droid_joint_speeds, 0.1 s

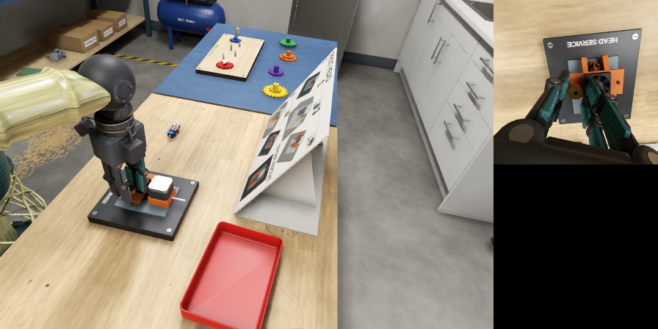R joints 117 21 81 102 115 86 -92, 644 92 86, -1 0 -100, 17 99 0, 28. Torso joints 423. Camera 1025 -255 573, -26 71 -65, 91 41 8

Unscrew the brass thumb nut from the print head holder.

[0.18, -0.03, -0.23, 0.00, 0.15, -0.19, 1.65, 0.75, 0.001]
